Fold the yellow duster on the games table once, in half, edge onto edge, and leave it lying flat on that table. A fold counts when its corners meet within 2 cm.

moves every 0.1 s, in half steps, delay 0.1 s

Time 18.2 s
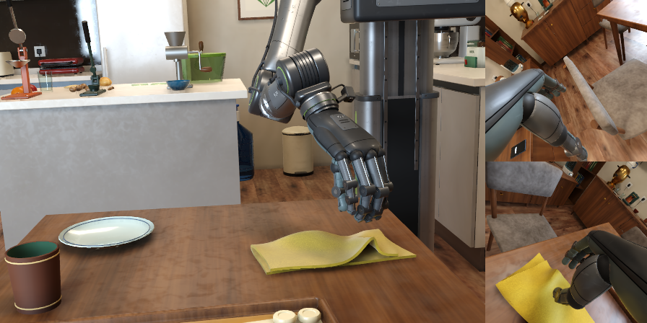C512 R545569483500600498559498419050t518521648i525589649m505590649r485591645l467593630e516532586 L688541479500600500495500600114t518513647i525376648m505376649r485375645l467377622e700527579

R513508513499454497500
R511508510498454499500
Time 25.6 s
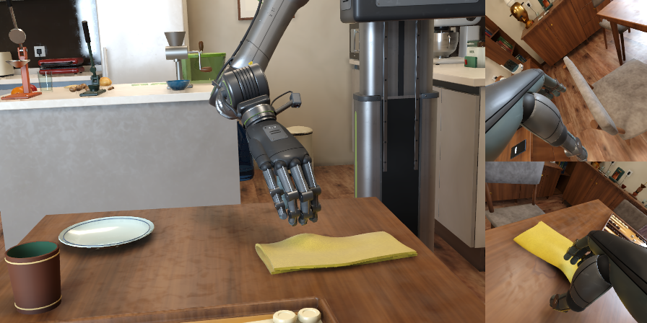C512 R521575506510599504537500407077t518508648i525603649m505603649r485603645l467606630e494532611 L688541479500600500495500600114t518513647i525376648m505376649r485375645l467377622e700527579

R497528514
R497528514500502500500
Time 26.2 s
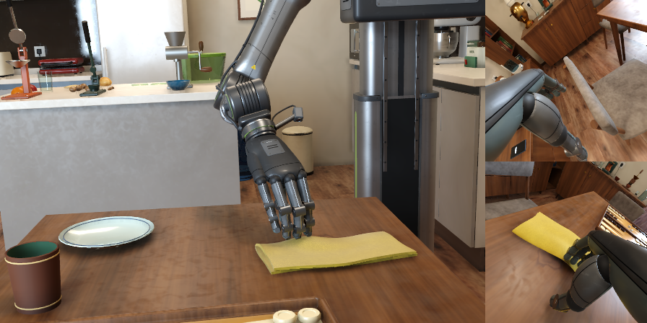C512 R520582509510599503531500405077t518508648i525603649m505603649r485603645l467606630e496534615 L687541479500600500495500600114t518513647i525376648m505376649r485375645l467377622e700527579

hold
hold
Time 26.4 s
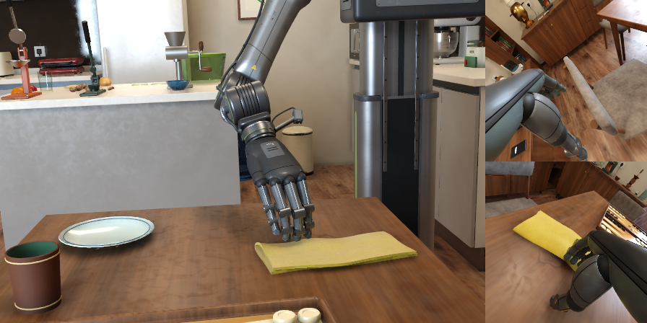C512 R520583509510599503531500405077t518508648i525603649m505603649r485603645l467606630e496534616 L688541479500600500495500600114t518513647i525376648m505376649r485375645l467377622e700527579

hold
R501482503
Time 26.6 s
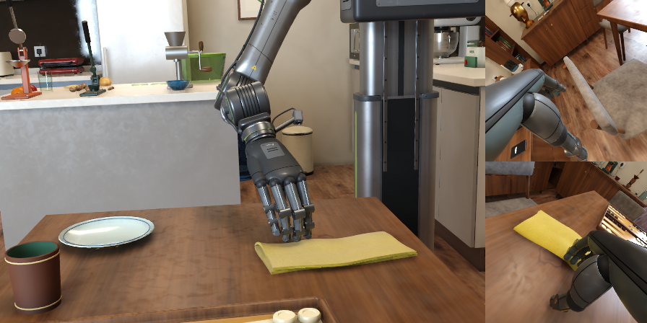C512 R520583510510599503531500405077t518508648i525603649m505603649r485603645l467606630e496534616 L688541479500600500495500600114t518513647i525376648m505376649r485375645l467377622e700527579

R501464503
R500442509
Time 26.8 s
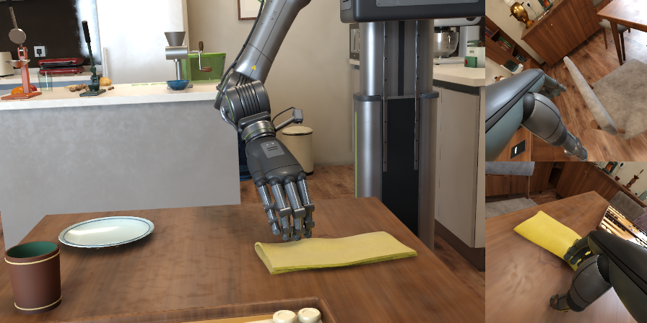C512 R520582510510599503531500405077t518508648i525603649m505603649r485603645l467606630e496534616 L688541479500600500495500600114t518513647i525376648m505376649r485375645l467377622e700527579

R498426517
R494412533
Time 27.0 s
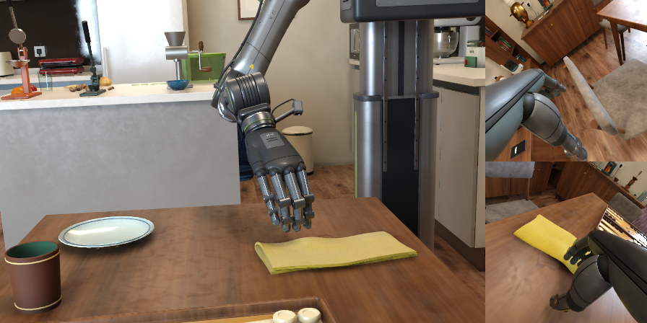C512 R519577510510600503531499405077t518508648i525603649m505603649r485603645l467606630e495533616 L688541479500600500495500600114t518513647i525376648m505376649r485375645l467377622e700527579

R492402547497502501500
R490404560488506505500
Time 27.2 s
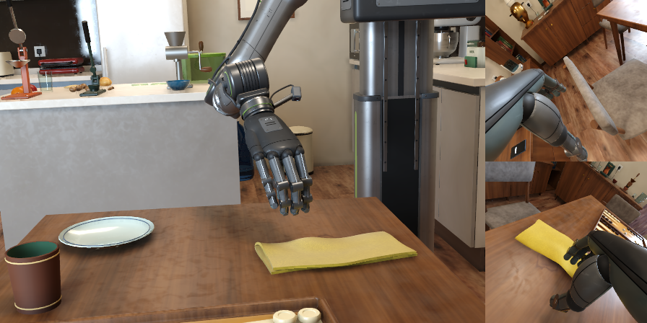C512 R519568514509600502531499405077t518508648i525603649m505603649r485603645l467606630e488530619 L688541479500600500495500600114t518513647i525376648m505376649r485375645l467377622e700527579

R490412564479510507500
R493430562476510508500
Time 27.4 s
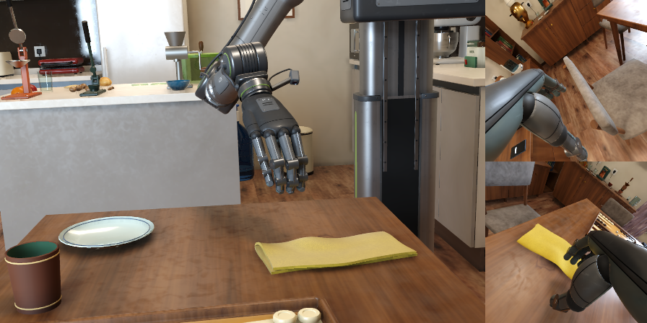C512 R518562518508600498529496404077t518508648i525603649m505603649r485603645l467606630e485528621 L687541479500600500495500600114t518513647i525376648m505376649r485375645l467377622e700527579

R496446552477510506500
R499468533485506504500
